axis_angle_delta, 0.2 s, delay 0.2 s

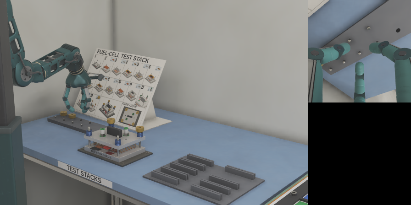R 452 -201 70, -1 -1 -100, -97 24 0, 40, tips 0 -28 152, 25 14 152, -25 14 153. Base. Camera -1459 -525 641, 96 1 -27, 2 -100 0

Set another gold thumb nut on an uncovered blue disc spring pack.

position: 5.8 4.2 -2.1; rotation: 0.04 -0.05 1.00 8.5; gripper: 4.0; thumb: 0.0 0.0 0.0; index: 0.0 0.0 0.0; middle: 0.0 0.0 0.0
base: 0.0 0.0 0.0
